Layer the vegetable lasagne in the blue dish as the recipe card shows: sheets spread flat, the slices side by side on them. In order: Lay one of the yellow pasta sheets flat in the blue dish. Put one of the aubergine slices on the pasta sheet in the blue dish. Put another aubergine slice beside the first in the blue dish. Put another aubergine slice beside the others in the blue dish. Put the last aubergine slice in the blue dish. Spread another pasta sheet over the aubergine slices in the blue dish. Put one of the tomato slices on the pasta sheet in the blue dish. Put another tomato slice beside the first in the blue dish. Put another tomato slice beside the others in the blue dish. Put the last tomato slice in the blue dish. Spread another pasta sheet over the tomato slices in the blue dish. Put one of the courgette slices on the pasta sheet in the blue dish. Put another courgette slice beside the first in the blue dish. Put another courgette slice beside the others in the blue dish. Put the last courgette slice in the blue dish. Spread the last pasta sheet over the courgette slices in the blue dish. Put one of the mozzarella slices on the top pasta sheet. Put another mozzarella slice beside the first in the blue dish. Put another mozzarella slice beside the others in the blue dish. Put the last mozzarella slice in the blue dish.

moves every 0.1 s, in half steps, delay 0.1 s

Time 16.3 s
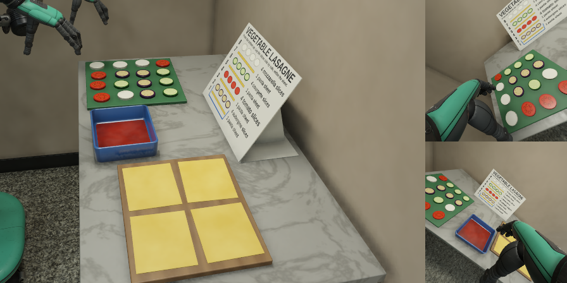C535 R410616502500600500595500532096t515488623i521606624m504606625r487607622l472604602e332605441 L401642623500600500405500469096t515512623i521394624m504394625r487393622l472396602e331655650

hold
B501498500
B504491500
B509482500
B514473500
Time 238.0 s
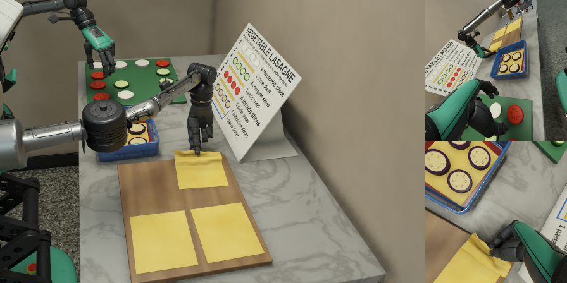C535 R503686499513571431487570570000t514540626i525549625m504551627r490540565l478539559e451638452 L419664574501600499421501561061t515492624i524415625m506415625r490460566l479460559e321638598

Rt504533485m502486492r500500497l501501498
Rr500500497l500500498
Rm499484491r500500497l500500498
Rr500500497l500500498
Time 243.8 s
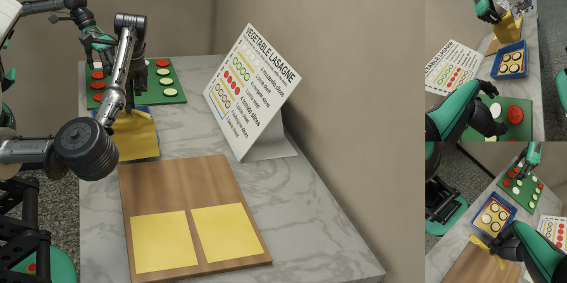C535 R458646487511590459478543588000t516543625i525549625m506550626r490543556l478542551e452624410 L419664574501600499421501561061t515492624i524415625m506415625r490460566l479460559e321637598

hold
hold
hold
hold
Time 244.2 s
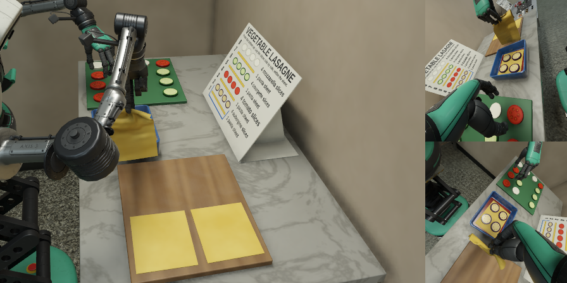C535 R458646487511590459478543588000t516543625i525549625m506550626r490543556l478542551e452624410 L419664574501600499421501561061t515492624i524415625m506415625r490460566l479460559e321637598

hold
hold
hold
hold
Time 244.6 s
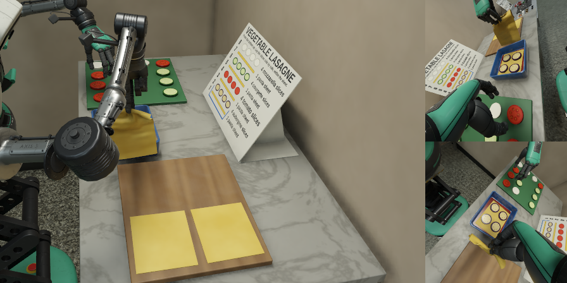C535 R458646487511590459478543588000t516543625i525549625m506550626r490543556l478542551e452624410 L419664574501600499421501561061t515492624i524415625m506415625r490460566l479460559e321637598

hold
hold
hold
hold
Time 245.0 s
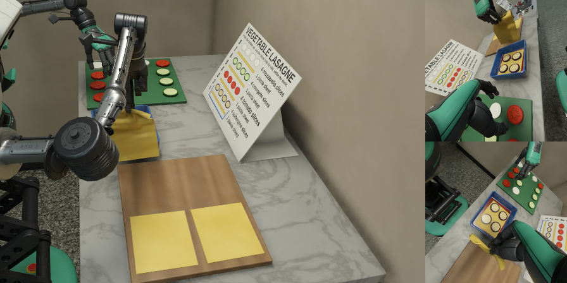C535 R458646487511590459478543588000t516543625i525549625m506550626r490543556l478542551e452624410 L419664574501600499421501561061t515492624i524415625m506415625r490460566l479460559e321637598

hold
hold
hold
hold
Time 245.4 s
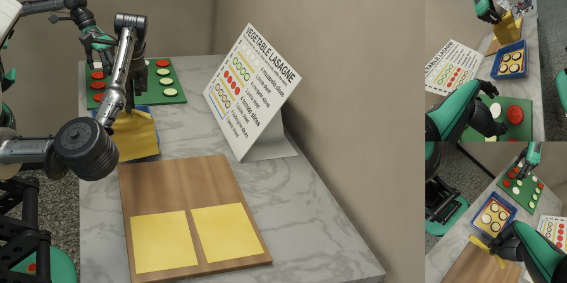C535 R458646487511590459478543588000t516543625i525549625m506550626r490543556l478542551e452624410 L419664574501600499421501561061t515492624i524415625m506415625r490460566l479460559e321637598

hold
hold
hold
hold
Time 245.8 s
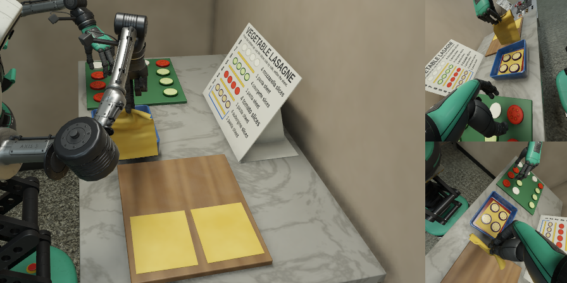C535 R458646487511590459478543588000t516543625i525549625m506550626r490543556l478542551e452624410 L419664574501600499421501561061t515492624i524415625m506415625r490460566l479460559e321637598

hold
hold
hold
hold
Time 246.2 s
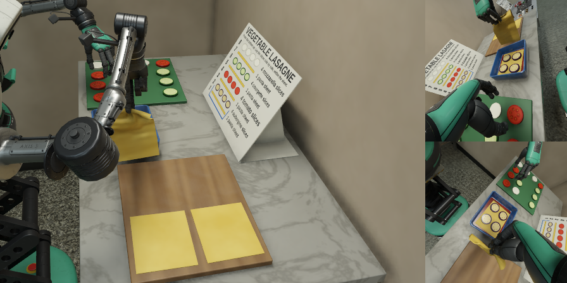C535 R458646487511590459478543588000t516543625i525549625m506550626r490543556l478542551e452624410 L419664574501600499421501561061t515492624i524415625m506415625r490460566l479460559e321637598

hold
hold
hold
hold
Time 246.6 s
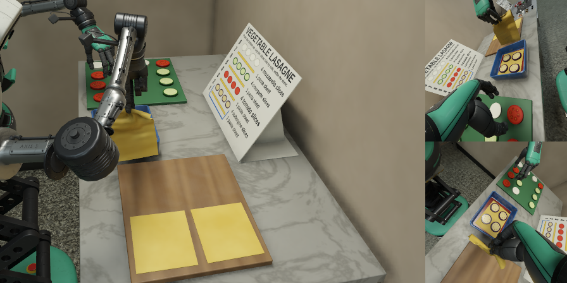C535 R458646487511590459478543588000t516543625i525549625m506550626r490543556l478542551e452624410 L419664574501600499421501561061t515492624i524415625m506415625r490460566l479460559e321637598

hold
hold
hold
hold
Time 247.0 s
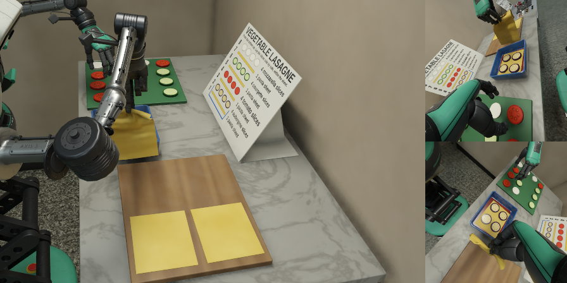C535 R458646487511590459478543588000t516543625i525549625m506550626r490543556l478542551e452624410 L419664574501600499421501561061t515492624i524415625m506415625r490460566l479460559e321637598

hold
hold
hold
hold
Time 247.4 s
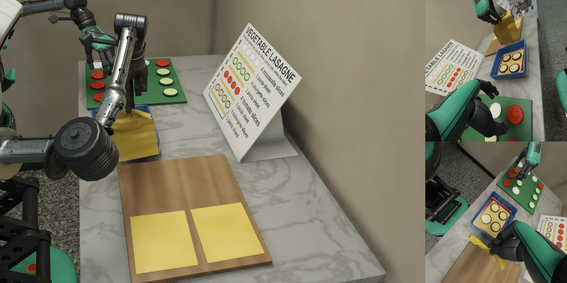C535 R458646487511590459478543588000t516543625i525549625m506550626r490543556l478542551e452624410 L419664574501600499421501561061t515492624i524415625m506415625r490460566l479460559e321637598

hold
hold
hold
hold
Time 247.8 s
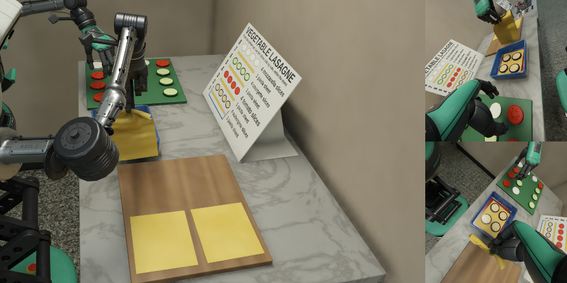C535 R458646487511590459478543588000t516543625i525549625m506550626r490543556l478542551e452624410 L419664574501600499421501561061t515492624i524415625m506415625r490460566l479460559e321637598

hold
hold
hold
hold
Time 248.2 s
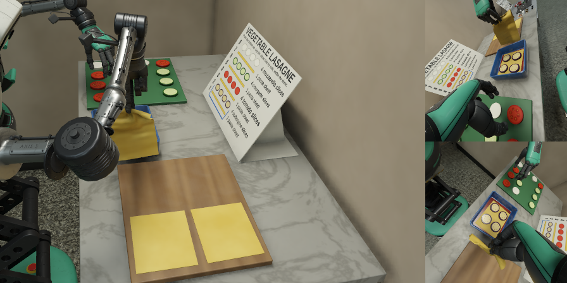C535 R458646487511590459478543588000t516543625i525549625m506550626r490543556l478542551e452624410 L419664574501600499421501561061t515492624i524415625m506415625r490460566l479460559e321637598

hold
hold
hold
hold
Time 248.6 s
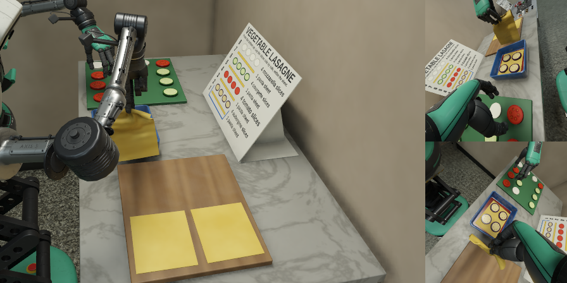C535 R458646487511590459478543588000t516543625i525549625m506550626r490543556l478542551e452624410 L419664574501600499421501561061t515492624i524415625m506415625r490460566l479460559e321637598

hold
hold
hold
hold
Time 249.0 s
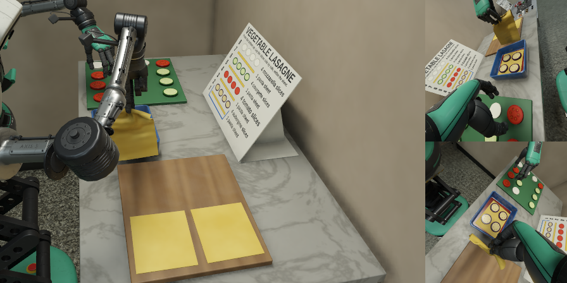C535 R458646487511590459478543588000t516543625i525549625m506550626r490543556l478542551e452624410 L419664574501600499421501561061t515492624i524415625m506415625r490460566l479460559e321637598

hold
R498504501 L498500501
R497510505 L498500504
R495518510 L498500507
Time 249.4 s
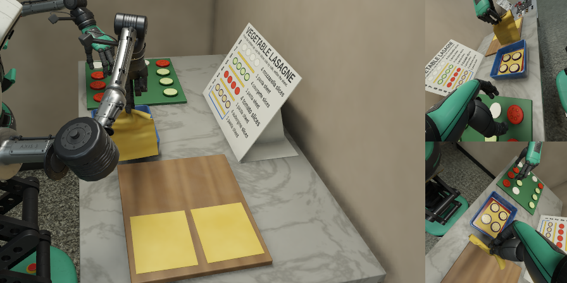C535 R458647487511590459478543588000t516543625i525549625m506550626r490543556l478542551e453624410 L419664574501600499421501561061t515492624i524415625m506415625r490460566l479460559e321637598

R495522515 L496500511
R493526522497500500500 L495498512
R490528528 L493498514
R489528530496500498500 L493498514
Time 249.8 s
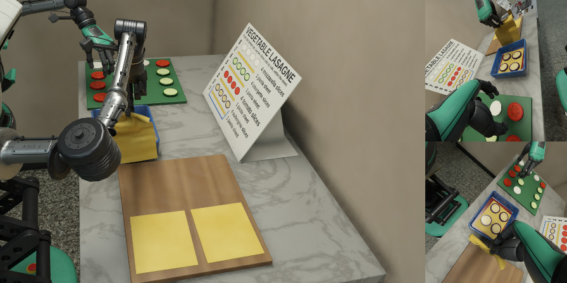C535 R457652490511590458478544587000t516543625i525549625m506550626r490543556l478542551e453625412 L419664577501600499421501561061t515492624i524415625m506415625r490460566l479460559e320637598

R489528530496500498500 L493498517
R492526533496500498500 L493498514
R491524535497500500500 L493500514
R492522536496500498500e503496537 L495502515
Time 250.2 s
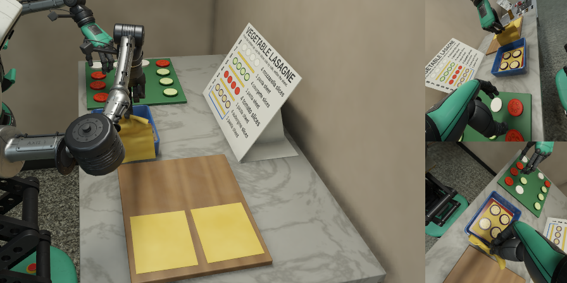C535 R455658498511588455478547586000t516543625i525549625m506550626r490543556l478542551e455627420 L417664580501600499421501561061t515492624i524415625m506415625r490460566l479460559e319637597

R489522536496500498500e502494538 L495502515
R489522536495500497500 L495500515
R488518537496498498500 L495496515
R488522537494498500500 L493500514
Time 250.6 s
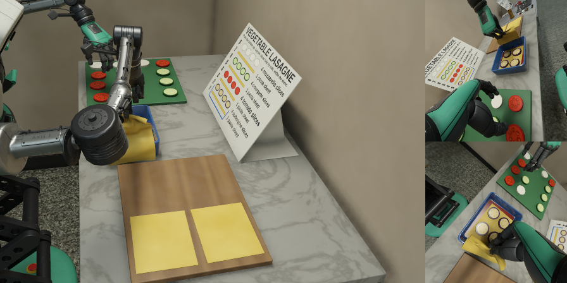C535 R453662504512587452479550584000t516543625i525549625m506550626r490543556l478542551e455626425 L416664583501600499421501561061t515492624i524415625m506415625r490460566l479460559e318638597

R490520538494500500500 L495500515
R492520539495500497500 L495500515
R490518538495500497500 L493500517
R486518536495500497500 L492500515
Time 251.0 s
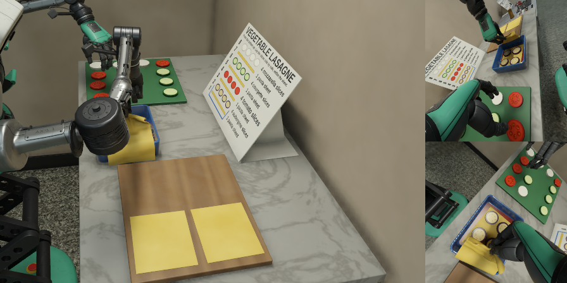C535 R451666512513585448479553582000t516543625i525549625m506550626r490543556l478542551e454627435 L415664586501600499421501561061t515492624i524415625m506415625r490460566l479460559e317638597

R486518536496500498500 L492500515
R488518537496500498500 L493500514
R488520537496500498500 L495498515
R488522537496500498500e489500542 L493498514
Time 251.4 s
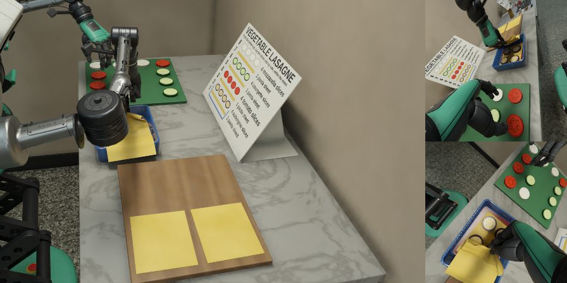C535 R449670520514582445480557580000t516543625i525549625m506550626r490543556l478542551e452628446 L414664589501600499421501561061t515492624i524415625m506415625r490460566l479460559e316638596

R488522537497500500500e486500542 L493498514
R488520537497500500500 L493500514e496502498
R488518537 L495498512
R489522530 L494504511
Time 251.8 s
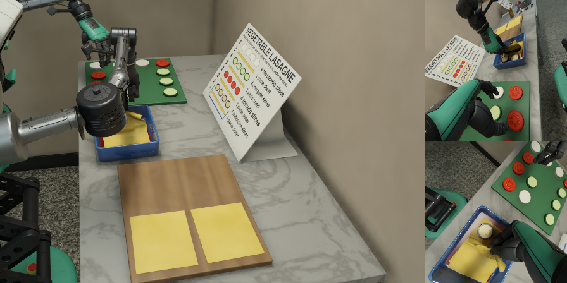C535 R446675528514581443480559578000t516543625i525549625m506550626r490543556l478542551e449629454 L412664592501600499421501561061t515492624i524415625m506415625r490460566l479460559e316638596

R494516527 L496498511
R496514517 L497498508
R496508511 L497498505
R498502504
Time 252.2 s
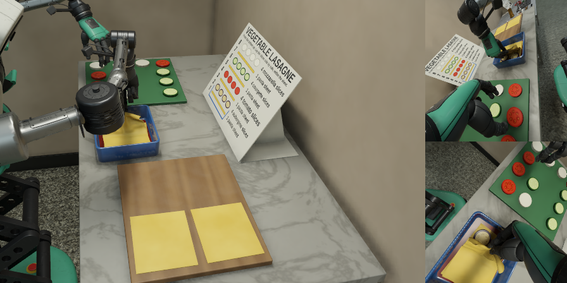C535 R445677531514581443480559578000t516543625i525549625m506550626r490543556l478542551e448630458 L412664594501600499421501561061t515492624i524415625m506415625r490460566l479460559e315638596

hold
hold
R500500500
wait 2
R498500501
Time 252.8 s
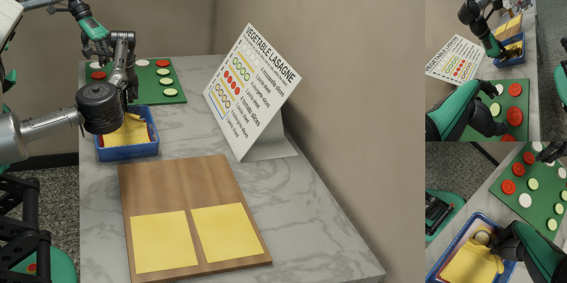C535 R445678532514581443480559578000t516543625i525549625m506550626r490543556l478542551e448630458 L412664594501600499421501561061t515492624i524415625m506415625r490460566l479460559e315638596

R498502504
R497504505
R495504507503500500500
R495504507
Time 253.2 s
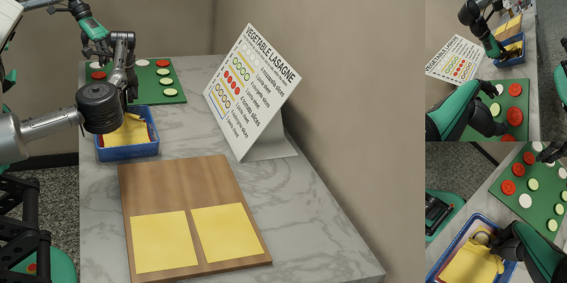C535 R445678533514581443480559578000t516543625i525549625m506550626r490543556l478542551e447631459 L412664594501600499421501561061t515492624i524415625m506415625r490460566l479460559e315638596

R497504505504500502500
R497506505504500502500
R500506506
R500504506503500500500
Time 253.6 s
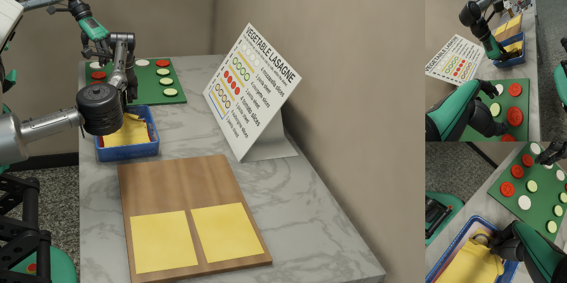C535 R444679534513583445479556580000t516543625i525549625m506550626r490543556l478542551e447632459 L412664594501600499421501561061t515492624i524415625m506415625r490460566l479460559e315638596

R500502503503500500500
R498502501
hold
hold
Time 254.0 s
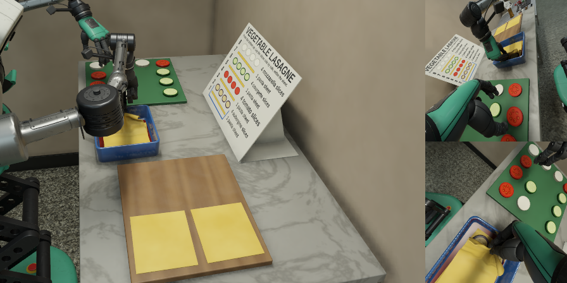C535 R444680535513584447480555581000t516543625i525549625m506549626r490543556l478542551e448632459 L412664594501600499421501561061t515492624i524415625m506415625r490460566l479460559e315638596

Rt501527488i496491496m500492495
Rt498496499i500506501m500505500
R498500501500498500500m500506500
Ri499506501m500506500
Rt496492499i499506501m500508502
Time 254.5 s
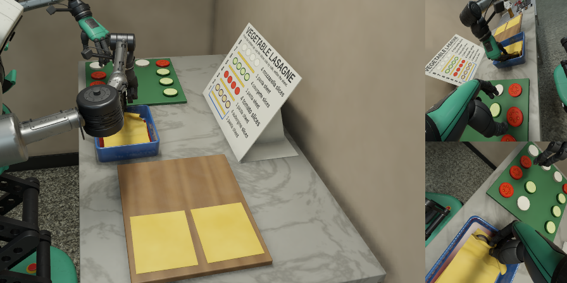C535 R444680535514584447479554581000t517540625i525555626m505550624r490543556l478542551e448632458 L412664594501600499421501561061t515492624i524415625m506415625r490460566l479460559e315638596

Rt495490499i498504500m501510504
Rt495488500i498502500m501509505
Rt496484500i497499499
R497504503t497486500i498498499
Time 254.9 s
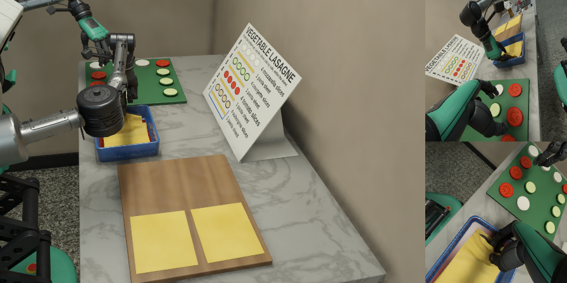C535 R444680535514584447479554581012t512528624i523559627m506552626r490543556l478542551e448632458 L412664594501600499421501561061t515492624i524415625m506415625r490460566l479460559e315638596

Rm501508504
Rm501508503
R497504503498500501500t500499500
Rm500506501
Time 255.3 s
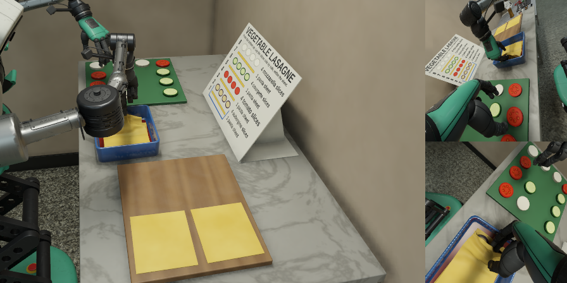C535 R444680535514584448479554581023t510517624i521557626m506552628r490543556l478542551e448632458 L412664594501600499421501561061t515492624i524415625m506415625r490460566l479460559e315638596

Rm500506500
R497502503
R497500505m500507501
R497498508m500508503
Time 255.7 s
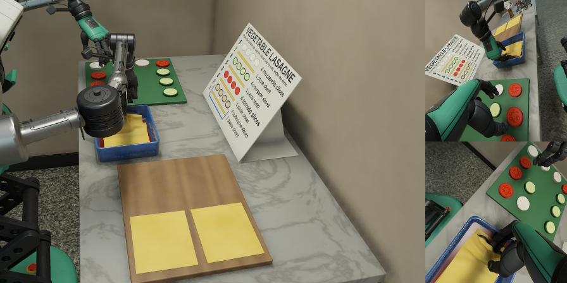C535 R444680535513584448479554582022t510517624i521557626m506550625r490543556l478542551e448632458 L412664594501600499421501561061t515492624i524415625m506415625r490460566l479460559e315638596

R495494512m500510504
R495492515
R495488518m501508504
R498488515501500502500m501506503
